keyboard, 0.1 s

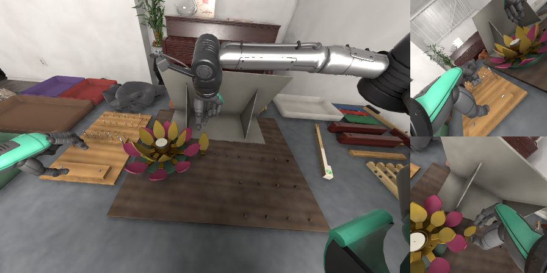R 3 290 351, -9 98 -20, 27 22 94, 23, tips 15 28 125, 23 66 126, 6 66 125, -10 40 66, -21 39 59. L -347 331 225, 15 91 39, -33 42 -84, 58, tips 15 -10 124, 24 -84 125, 6 -83 126, -10 -41 66, -21 -39 60. Base. Camera 427, 4 71 71, 100 -6 0

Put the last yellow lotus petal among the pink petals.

R> d3 f4 w2 q4 l1
